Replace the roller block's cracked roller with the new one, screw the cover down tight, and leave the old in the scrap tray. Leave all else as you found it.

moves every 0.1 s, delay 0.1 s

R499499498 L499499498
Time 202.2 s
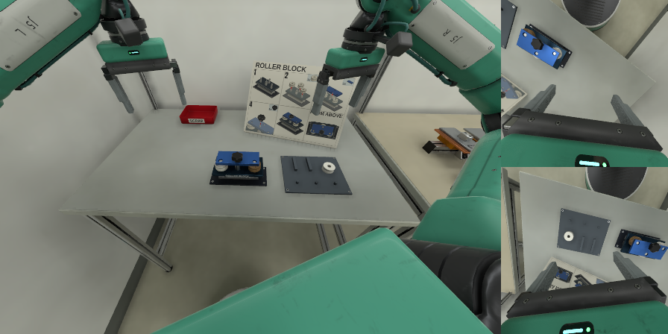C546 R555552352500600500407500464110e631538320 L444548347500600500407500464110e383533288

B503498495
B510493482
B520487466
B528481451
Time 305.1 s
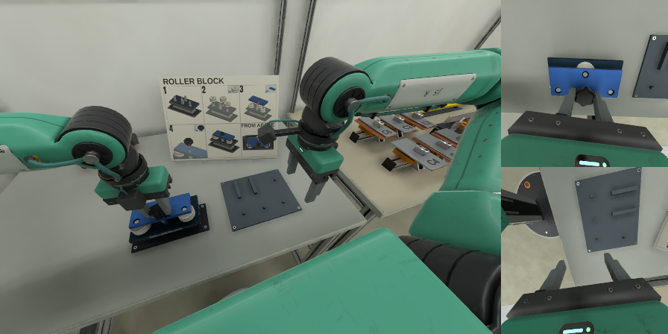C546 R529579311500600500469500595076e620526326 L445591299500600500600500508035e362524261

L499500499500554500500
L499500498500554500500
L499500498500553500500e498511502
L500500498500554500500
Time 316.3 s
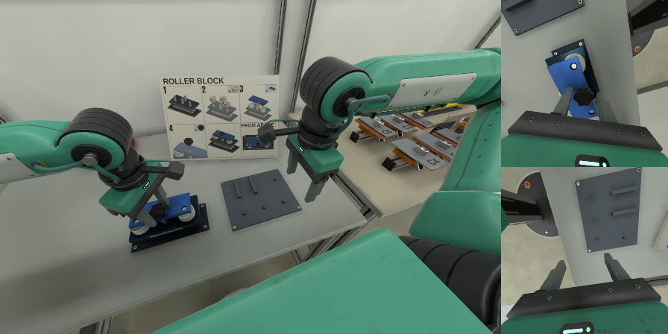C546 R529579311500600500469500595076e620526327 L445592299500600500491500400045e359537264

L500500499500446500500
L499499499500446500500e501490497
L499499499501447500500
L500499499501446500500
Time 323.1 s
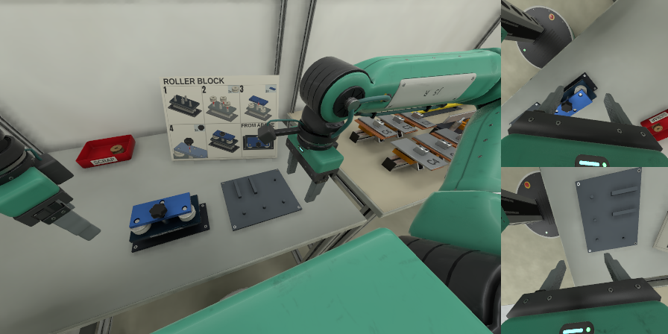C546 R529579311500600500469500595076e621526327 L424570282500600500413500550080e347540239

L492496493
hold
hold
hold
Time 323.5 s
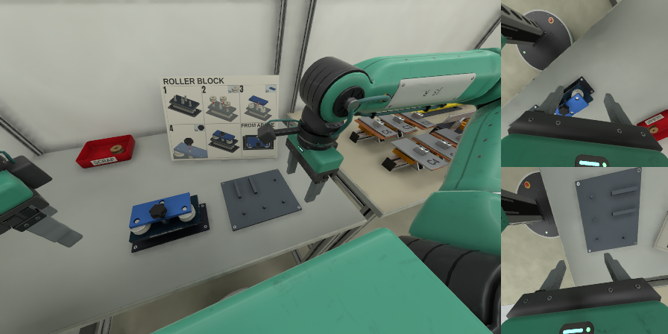C546 R529579311500600500469500595076e621526327 L420569280500600500413500550080e345541233

hold
hold
hold
hold
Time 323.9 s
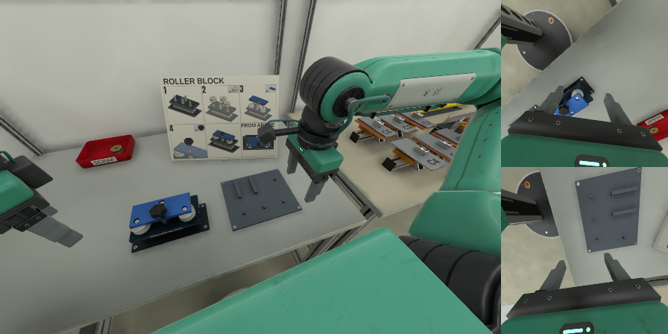C546 R529579311500600500469500595076e621526327 L421569280500600500413500550080e345541233

hold
hold
hold
hold
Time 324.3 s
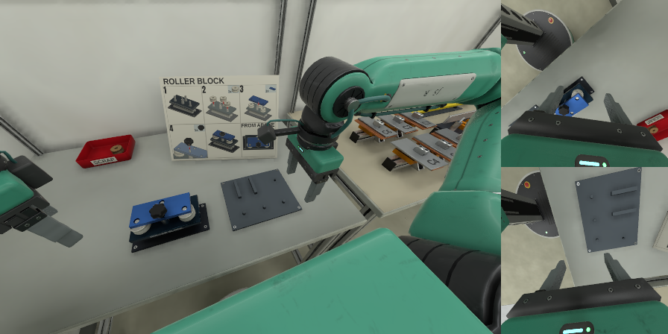C546 R529579311500600500469500595076e621526327 L421569280500600500413500550080e345541233

done
